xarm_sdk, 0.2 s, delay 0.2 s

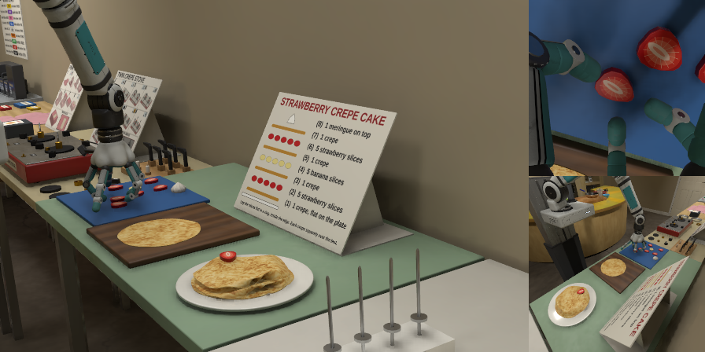R 549 237 28, 0 -1 -100, 81 -59 0, 52, tips 0 -34 135, 112 -37 129, 20 27 135, -20 27 135, -112 -37 129. Base. Camera -313 -1355 544, 62 74 -26, 75 -65 -6
arm.set_servo_cartesian([549.1, 236.7, 28.4, 179.7, 0.6, 53.8])
arm.set_gripper_position(277)
arm.move_thumb(0.0, -33.8, 134.6)
arm.move_index(112.3, -36.6, 129.4)
arm.move_middle(19.6, 27.4, 135.2)
arm.move_ring(-19.9, 27.5, 135.1)
arm.move_little(-112.4, -36.8, 129.4)
base.move(0.0, 0.0, 0.0)

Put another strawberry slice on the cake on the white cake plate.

arm.set_servo_cartesian([549.7, 236.7, 25.3, 179.7, 0.2, 53.7])
arm.set_gripper_position(280)
arm.move_thumb(0.0, -34.5, 135.2)
arm.move_index(112.3, -36.5, 129.5)
arm.move_middle(19.7, 27.7, 135.3)
arm.move_ring(-19.8, 27.7, 135.5)
arm.move_little(-112.3, -36.9, 129.4)
